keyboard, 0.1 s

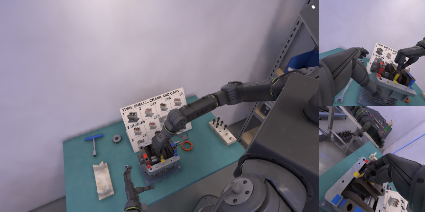R -26 750 419, 0 100 0, -87 0 -49, 0, tips 4 32 104, 22 46 106, 5 38 58, -8 34 52, -18 34 47. L -107 749 302, 51 36 78, 78 20 -59, 81, tips 12 25 95, 18 -104 95, 3 -104 96, -10 -104 93, -24 -101 75. Base. Camera 976, -3 72 70, 100 4 0

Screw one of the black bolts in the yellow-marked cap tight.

R> thumb 1 -1 1 index 0 1 0
